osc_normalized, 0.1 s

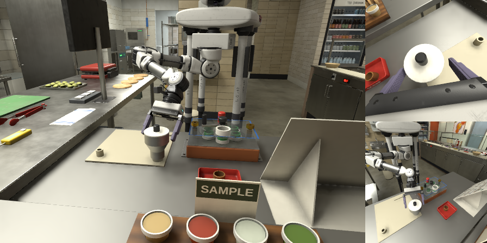R 812 -10 94, 70 -5 -71, -7 -100 0, 110. Base. Camera 1449 338 418, -87 -35 -36, -38 93 1

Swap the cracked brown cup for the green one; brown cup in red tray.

[0.024, -0.007, -0.024, 0.000, 0.000, 0.000, -1.00, 0.000, 0.000, 0.000]
